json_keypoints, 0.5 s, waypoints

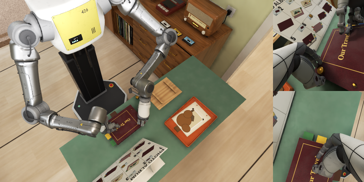R 520 -110 55, 24 67 -70, -23 -66 -71, 10, tips 16 32 134, 16 69 135, 6 47 80, -11 44 71. L 562 45 49, -2 0 -100, -76 65 1, 36, tips 14 -25 134, 26 -76 135, 7 -77 136, -11 -44 71. Base. Camera 851 -241 1108, -38 32 -87, 63 78 1
{"right": {"points": [491.4, -190.7, 139.7, 523.4, -100.3, 66.1, 516.6, -120.2, 44.8], "thumb": [15.5, 32.1, 133.9], "index": [16.4, 69.4, 135.5], "middle": [6.4, 47.0, 79.8], "ring": [-10.7, 43.8, 71.0]}, "left": {"points": [563.8, 45.1, 169.1, 540.9, 63.3, 49.4, 583.0, 27.0, 48.8], "thumb": [14.3, -24.8, 134.0], "index": [26.1, -76.4, 135.2], "middle": [7.2, -76.9, 135.8], "ring": [-10.8, -43.6, 70.9]}, "base": [0.0, 0.0, 0.000]}

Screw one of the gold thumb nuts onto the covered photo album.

{"right": {"points": [490.9, -190.7, 133.6, 524.3, -96.2, 64.3, 514.5, -124.2, 34.3], "thumb": [15.8, 32.7, 133.9], "index": [13.2, 93.2, 136.8], "middle": [6.3, 46.9, 79.9], "ring": [-10.7, 43.8, 70.8]}, "left": {"points": [563.3, 45.3, 168.4, 537.8, 34.8, 48.3, 589.2, 56.1, 48.4], "thumb": [14.4, -24.4, 134.0], "ring": [-10.8, -43.5, 70.2]}, "base": [0.0, -0.1, 0.000]}
